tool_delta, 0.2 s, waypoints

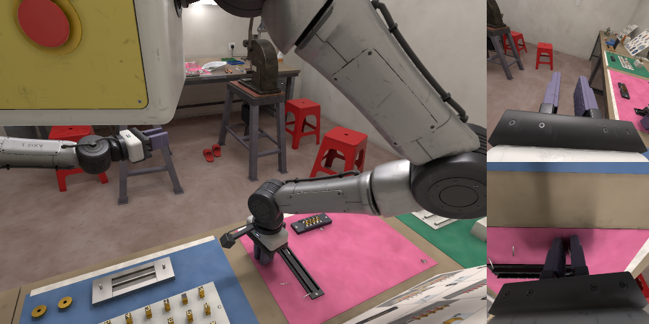R 69 541 466, 0 100 0, -59 0 80, 12. L -219 333 691, 77 0 64, 64 0 -77, 24. Base. Camera 554, 2 51 86, 100 -3 0

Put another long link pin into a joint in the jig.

R500500500500500501497 L500501500499500500500 B500500500
